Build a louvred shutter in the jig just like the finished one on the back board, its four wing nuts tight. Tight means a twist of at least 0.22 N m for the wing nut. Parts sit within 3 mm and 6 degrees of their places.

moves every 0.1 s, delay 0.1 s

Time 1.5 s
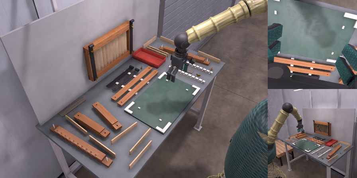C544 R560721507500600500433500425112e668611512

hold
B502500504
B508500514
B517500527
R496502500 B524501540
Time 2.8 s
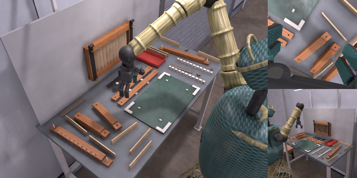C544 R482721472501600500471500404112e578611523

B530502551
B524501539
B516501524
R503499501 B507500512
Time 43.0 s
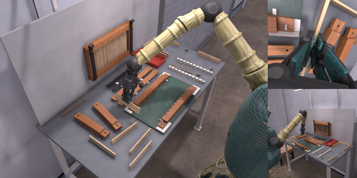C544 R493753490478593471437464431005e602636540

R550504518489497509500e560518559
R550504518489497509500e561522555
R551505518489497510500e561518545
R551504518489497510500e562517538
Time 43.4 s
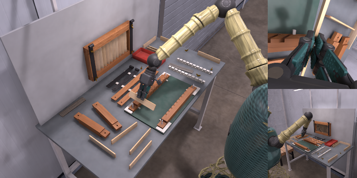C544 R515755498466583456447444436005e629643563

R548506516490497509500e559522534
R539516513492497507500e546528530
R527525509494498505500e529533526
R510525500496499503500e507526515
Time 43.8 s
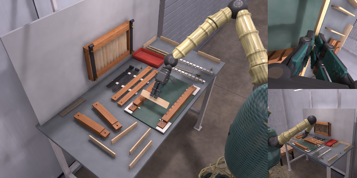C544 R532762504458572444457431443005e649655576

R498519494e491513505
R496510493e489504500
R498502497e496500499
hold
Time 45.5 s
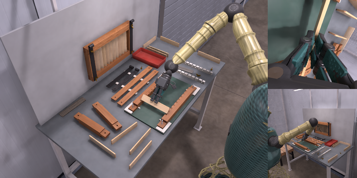C544 R530768501458571443457429443005e644659577

R496507494
R495508493
R494509492
R494510492
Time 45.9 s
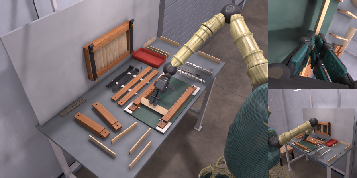C544 R528772498458571443457429443005e639660576

R495510492
R495509492
R496507494
R498503497
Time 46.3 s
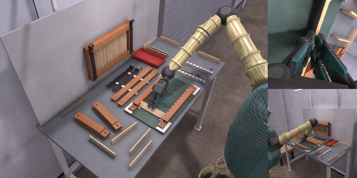C544 R526776495458571443458429443005e633662576

hold
hold
R500501499501500500510
R500501499501500500508
hold
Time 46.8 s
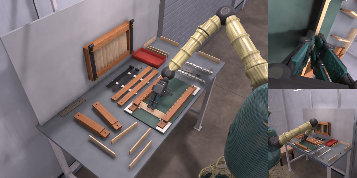C544 R526776495458571443458429443009e633662576

hold
hold
hold
hold
hold
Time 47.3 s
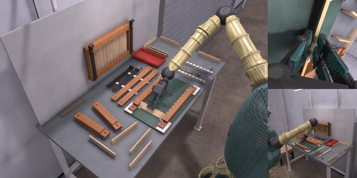C544 R526776495458571444458430443014e633662575

R501499501
hold
R500500500
hold
hold
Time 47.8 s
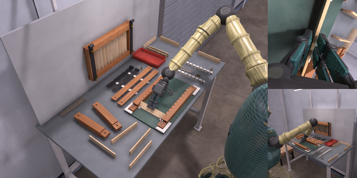C544 R526776495458571444458430443014e633662575

R505491506
R509481511500500500506
R508467509
R501460503501500499500e518476493
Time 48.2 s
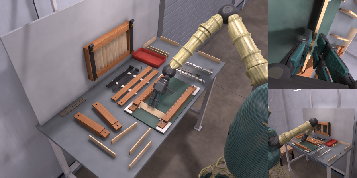C544 R529770498457571444458429443020e641657576

R485465488504500497500
R470476475506500495500
R461489467508500493500e445465457
R460498465509500493500e442477457
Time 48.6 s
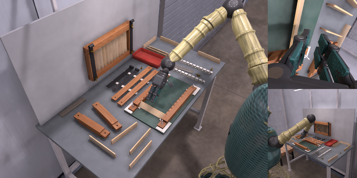C544 R520757492461577449454436439020e628642562

R461501467509500493500e442480452
R460502467509500493500
R459501465509500494500
R459501464509501494500
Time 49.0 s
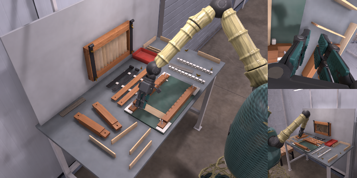C544 R503758477471587460448450431020e603634539

R460501466509501494500
R460501467509500494500e457498442
R460501466509500494500
R460502466509500494500
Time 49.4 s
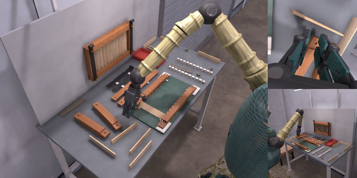C544 R485759462480594472443466425020e583632512

R460501466509500494500
R460501467509501494500
R460502467509501494500e467523447
R460502467509500494500
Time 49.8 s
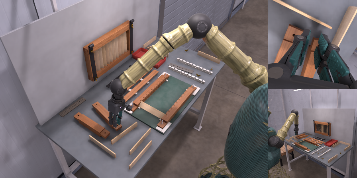C544 R467759447490598486440483422020e567640486

R463502469508500494500
R467502472507500495500e474536461
R474503478506500497500e479535478
R483504487504500498500e485528491
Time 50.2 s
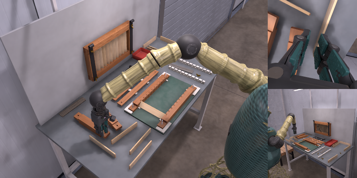C544 R451760433500600497440498420020e555656470

R492503495e493515497
Re498504500
hold
R500499500
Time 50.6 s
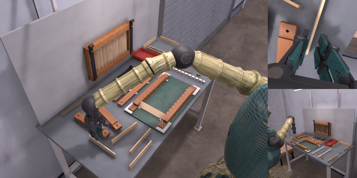C544 R448761431501600500440500420020e553660469

R500502500
R500510500
R500520500e495513506
R499527499e492520510
